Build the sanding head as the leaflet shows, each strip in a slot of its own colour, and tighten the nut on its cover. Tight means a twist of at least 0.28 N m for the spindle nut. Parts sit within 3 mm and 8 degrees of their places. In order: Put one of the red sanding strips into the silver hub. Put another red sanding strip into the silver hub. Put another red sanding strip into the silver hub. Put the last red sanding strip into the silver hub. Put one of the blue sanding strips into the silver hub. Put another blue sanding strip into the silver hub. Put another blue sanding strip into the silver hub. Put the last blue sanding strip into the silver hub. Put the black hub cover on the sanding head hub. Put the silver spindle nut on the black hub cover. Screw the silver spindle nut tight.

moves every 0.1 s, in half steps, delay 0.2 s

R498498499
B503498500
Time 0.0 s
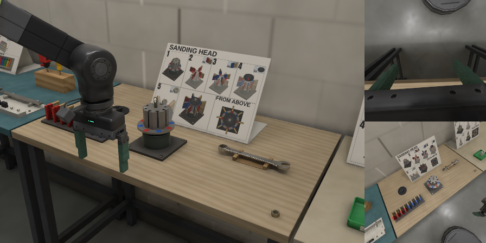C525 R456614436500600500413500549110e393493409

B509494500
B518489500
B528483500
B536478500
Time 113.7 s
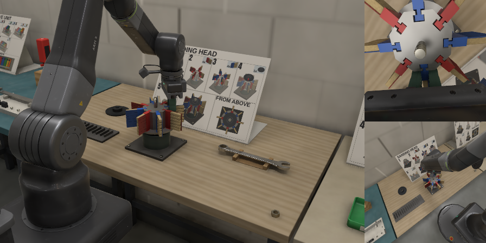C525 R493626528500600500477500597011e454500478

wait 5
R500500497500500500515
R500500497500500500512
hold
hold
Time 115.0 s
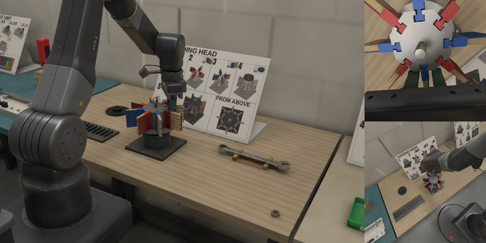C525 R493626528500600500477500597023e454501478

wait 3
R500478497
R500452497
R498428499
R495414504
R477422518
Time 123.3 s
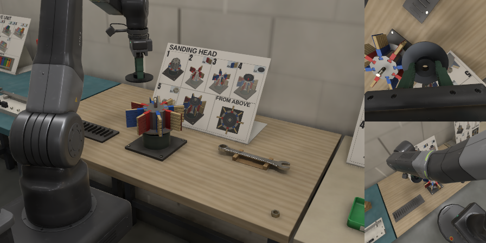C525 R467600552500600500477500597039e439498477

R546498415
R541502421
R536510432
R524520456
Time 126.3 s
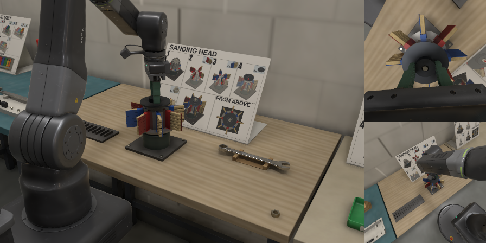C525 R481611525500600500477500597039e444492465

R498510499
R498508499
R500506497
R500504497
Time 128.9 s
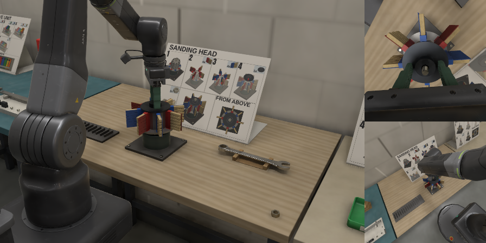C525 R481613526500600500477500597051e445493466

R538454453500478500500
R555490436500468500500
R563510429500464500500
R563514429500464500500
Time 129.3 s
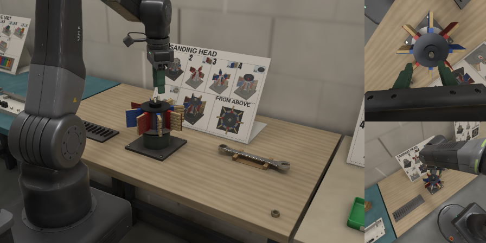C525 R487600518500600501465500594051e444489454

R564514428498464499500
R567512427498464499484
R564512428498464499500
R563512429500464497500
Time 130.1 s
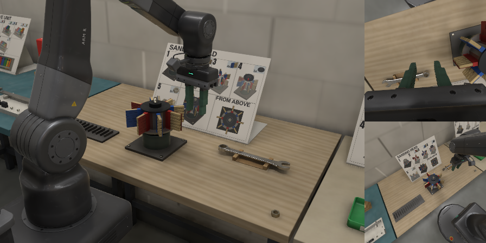C525 R513605489500600501423499564035e453489448

R561534431498474499500
R560536432500476497500
R562536434500476497500
R562536434498476499500
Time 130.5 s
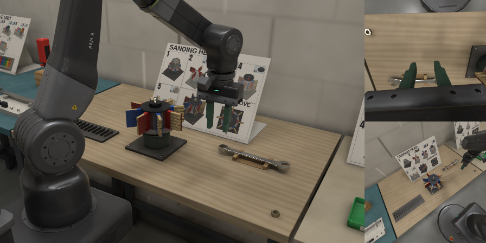C525 R527611473499600501411499545035e463491447

R563538432498476499500
R563538432500476497500
R560536432498476499500
R559536434498476499500
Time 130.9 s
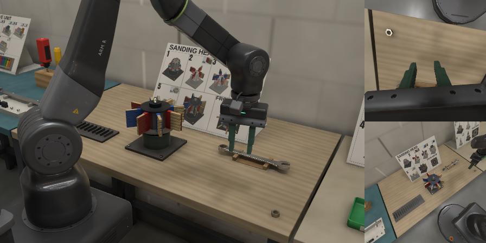C525 R541620458499600501404499528035e477496445

R559538434501476498500
R556544439501478498500
R537556458498486499500
R518564478498492499500
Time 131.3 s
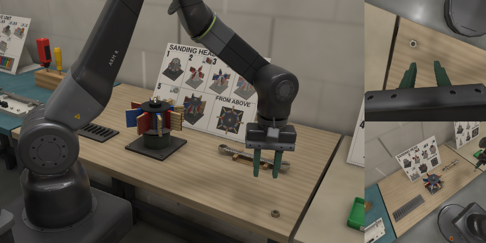C525 R555628443500600501400499509035e491503441

R506556492
R498540499
R497520500
hold
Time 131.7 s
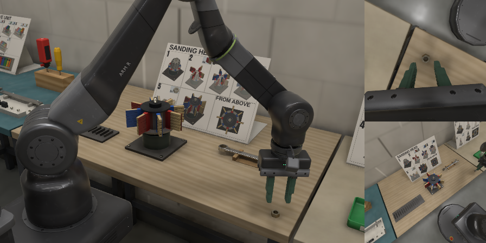C525 R561641436500600501400500501035e502511440

R497500500
hold
hold
hold
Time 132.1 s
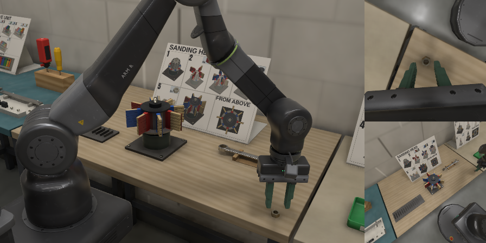C525 R560644437500600500400500502035e503512440

hold
R497498500
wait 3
R497502500
R497508500
R496514499
R496516499
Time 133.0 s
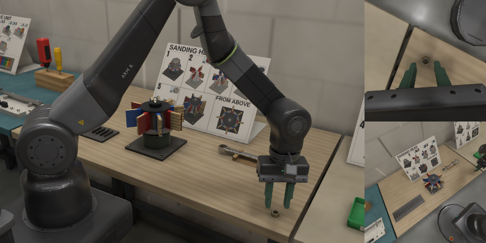C525 R560644437500600500400500502035e503513441

R498516499500502500500
R498516499
R497512498
R496508499
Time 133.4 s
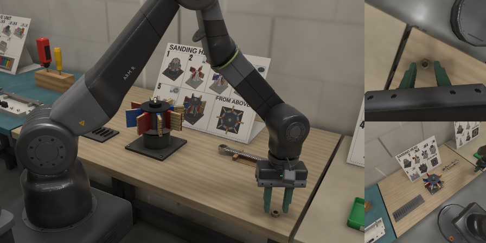C525 R560648437500600500400500502035e505515441

hold
hold
hold
R498498499
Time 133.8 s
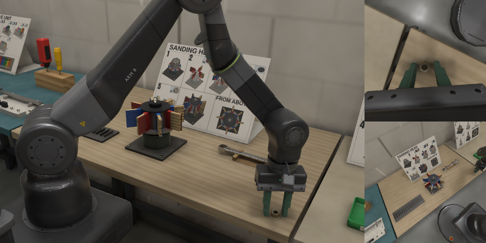C525 R560650437500600500400500502035e507516441

R498498499500502500465
hold
R500498500
hold
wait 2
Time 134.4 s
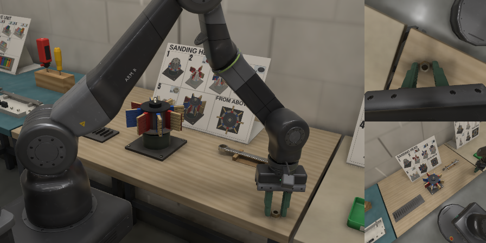C525 R560650437500600500400500503018e507516441

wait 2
R498476499
R497452500
R494426501500498500500
R492410504500494500500
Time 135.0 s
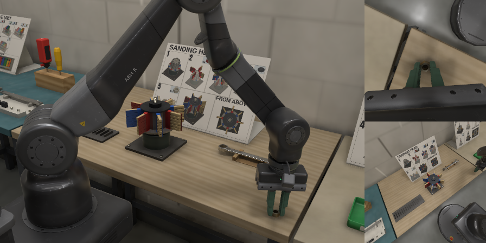C525 R560649437500600500400500503018e506515441

R479418519500484500500
R466438534500472500500
R457456543500466500500
R455464546500464500500
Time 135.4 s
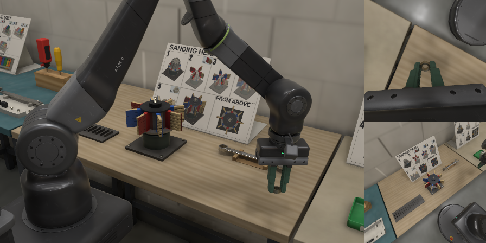C525 R558631438500600500400500497018e494505440

R455468546500464500500
R456468545500464500500
R456468545500464500500
R455466546500462500500
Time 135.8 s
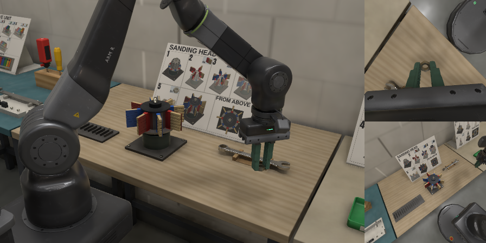C525 R549623449500600500404500470018e483499443

R455468546502462501500
R455468546502464501500
R455468546500464500500
R455468546500464500500
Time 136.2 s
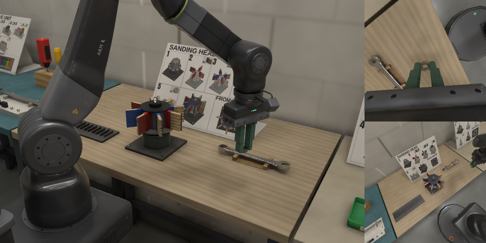C525 R540616459500600500417500444018e473494445

R455468546500464500500
R456468545500464500500
R456468545502464501500
R455468546502464501500
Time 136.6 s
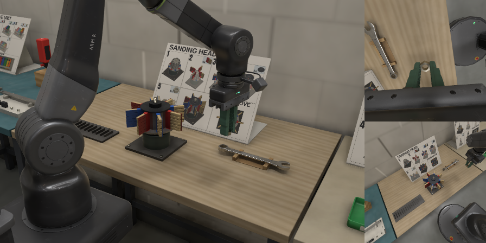C525 R530609470501600500436500424018e463491445

R456470548500464500500
R456472545500464500500
R458482541502462501500
R459490540502462501500
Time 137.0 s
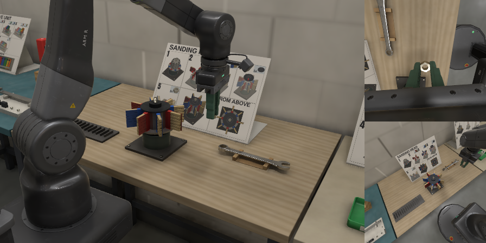C525 R521602480501600500459500409018e455488445

R461496541500464500500
R460498543500464500500
R460498543500464500500
R458498541500464500500
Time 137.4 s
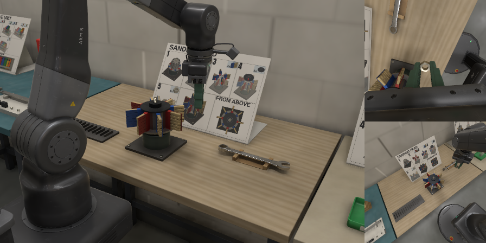C525 R512600490500600500487500401018e450487446

R458498541502464501500
R461498541502464501500
R461498541500464500500
R461498541500464500500
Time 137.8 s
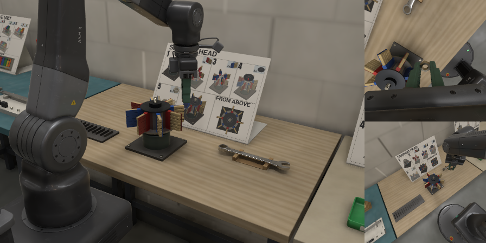C525 R503599499500600500515500401018e448487448

R461498541502464501500
R461498541502462501500
R461498541500462500500
R459498540500464500500
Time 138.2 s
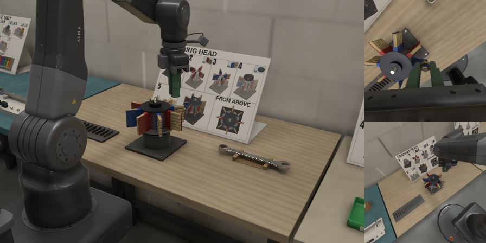C525 R495599509500600500542500409018e445488451

R459496540500464500500
R461498541502464501500
R463506538502468501500
R470516532500474500500
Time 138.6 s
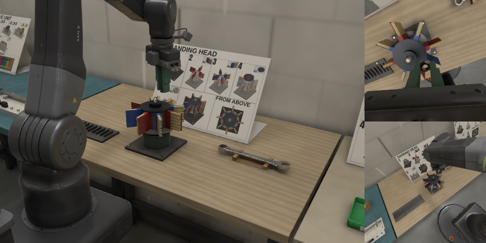C525 R486599519501600500566499425018e443489455

R483526517500484500500
R495532504
R500522497
R500506497
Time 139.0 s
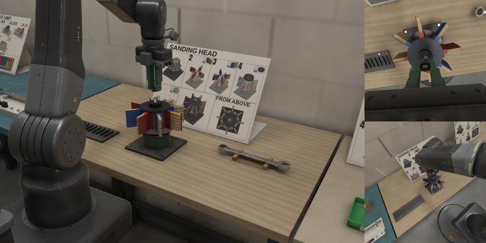C525 R480603526500600500580499440018e443491461

hold
hold
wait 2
R502500497
hold
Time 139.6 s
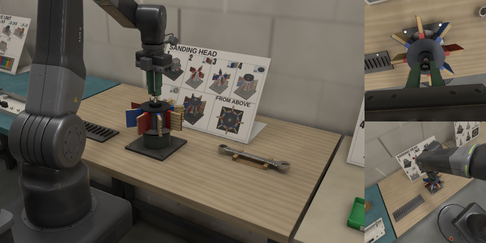C525 R480605526500600500580500440018e443491461

hold
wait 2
R498502499
R498506499
R500506497
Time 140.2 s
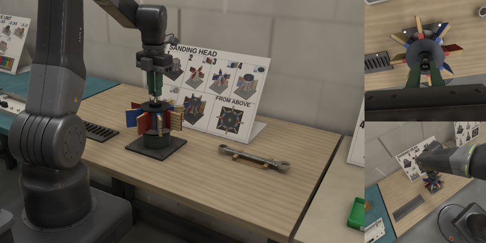C525 R481605525500600500580500440018e443491461

R500504497
R500504497
hold
R501502498
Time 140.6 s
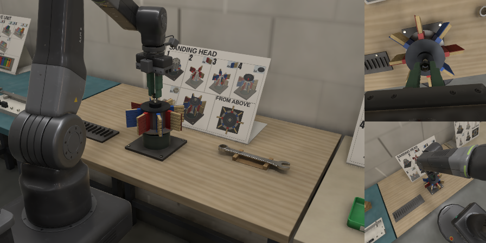C525 R480607525500600500580500440018e443491462

hold
R498502499
R498502499
hold
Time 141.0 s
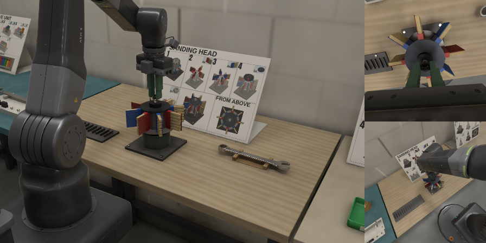C525 R481608525500600500580500440018e444491463

hold
R500500497
R498502499
hold
R500500497
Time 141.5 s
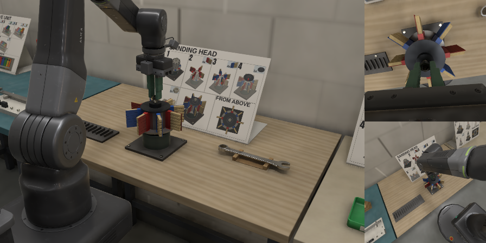C525 R481608525500600500580500440018e444491463

R500500497
hold
R500500500
hold
hold
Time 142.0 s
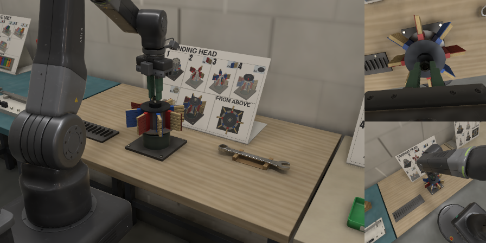C525 R481609525500600500580500440018e444492463

hold
R500500497
hold
R498500499
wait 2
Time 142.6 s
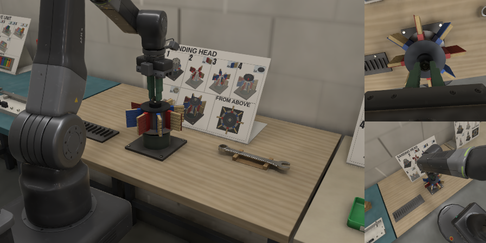C525 R481609526500600500580500440018e444492464

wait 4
R498498499500506500500
R498500499500522500500
R498500499502544501500
R498502499500568500500
R498502499500584500500
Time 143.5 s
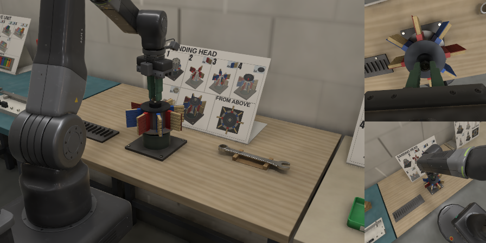C525 R481609526500600500575500434018e444492464

R498502499502590501500
R498502499500592500500
R498500499500592500500
R498500499502592501500
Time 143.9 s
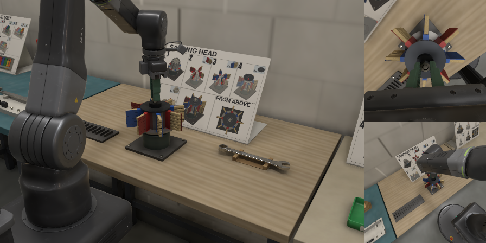C525 R481609526500600500525500403018e444492464

R498500499502592501500
R498502499500592500500
R498502499500592500500
R498500499502592501500
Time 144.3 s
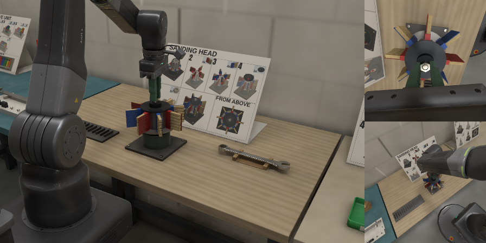C525 R481609526500600500449500414018e444492464

R498500499502592501500
R498500499500590500500
R498502499500590500500
R498500499502592501500
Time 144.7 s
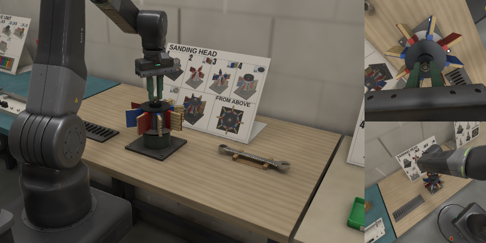C525 R481609526500600500408500460018e444492464

R498500499500592500500
R498500499500592500500
R498502499502592501500
R498500499502592501500
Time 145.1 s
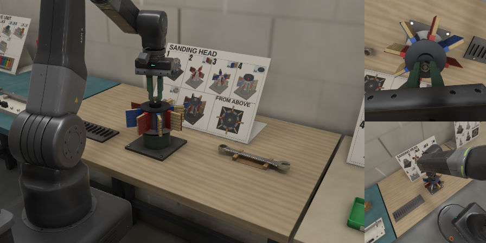C525 R481609525500600500404500528018e444492464

R498500499500592500500
R498500499500592500500
R498502499500590500500
R498500499500590500500
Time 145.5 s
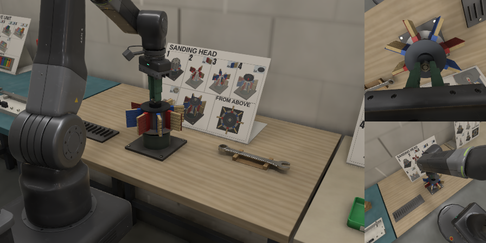C525 R481609525500600500445500584018e444492464

R498500499500592500500
R498500499501592498500
R498502499501592498500
R498502499500592500500
